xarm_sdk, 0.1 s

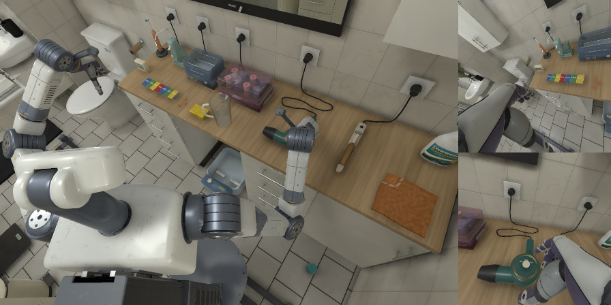R 429 -480 1015, 37 25 -90, 62 -78 4, 58, tips 15 -3 124, 15 97 125, 6 44 74, -10 40 66, -21 39 59. L 615 253 1189, 0 0 -100, -98 -21 0, 96, tips 15 12 123, 21 -106 124, 4 -106 125, -13 -107 122, -28 -104 102. Base. Camera -94 -319 1756, 52 11 -85, -1 -99 -13
right.set_servo_cartesian([429.2, -479.8, 1014.7, 177.6, -26.1, 39.6])
right.set_gripper_position(517)
right.move_thumb(14.9, -3.1, 124.3)
right.move_index(15.2, 96.8, 125.5)
right.move_middle(6.2, 43.7, 74.3)
right.move_ring(-9.5, 40.2, 65.8)
right.move_little(-21.0, 39.0, 59.3)
left.set_servo_cartesian([615.5, 253.4, 1188.9, 179.9, -0.2, -78.2])
left.set_gripper_position(850)
left.move_thumb(15.0, 12.0, 123.1)
left.move_index(21.1, -105.6, 124.2)
left.move_middle(4.0, -106.2, 125.3)
left.move_ring(-12.6, -106.9, 121.5)
left.move_little(-28.1, -104.4, 102.2)
base.move(0.0, 0.0, 0.0)

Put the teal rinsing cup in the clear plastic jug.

right.set_servo_cartesian([378.1, -497.7, 996.9, 177.6, -28.4, 36.4])
right.set_gripper_position(518)
right.move_thumb(14.9, -3.4, 124.4)
right.move_index(15.1, 96.9, 125.4)
right.move_middle(6.2, 43.8, 74.5)
right.move_ring(-9.6, 40.4, 65.9)
right.move_little(-20.7, 39.1, 58.9)
left.set_servo_cartesian([615.3, 253.5, 1189.0, 180.0, -0.2, -78.2])
base.move(-0.2, -0.1, 0.0)
